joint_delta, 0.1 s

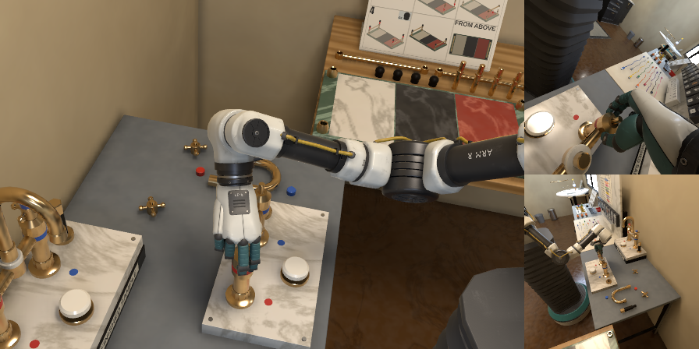R joints 18 37 95 77 -107 -76, 408 -331 157, 0 0 -100, -4 100 0, 33, tips 15 23 124, 24 71 126, 6 71 125, -10 41 64, -21 39 57. Torso joints 449. Base. Camera 513 281 938, -14 -71 -69, -99 12 8

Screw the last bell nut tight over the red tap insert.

R500500500500500500485t502525493i498485496m500489496r500500497l501500497 B500500500
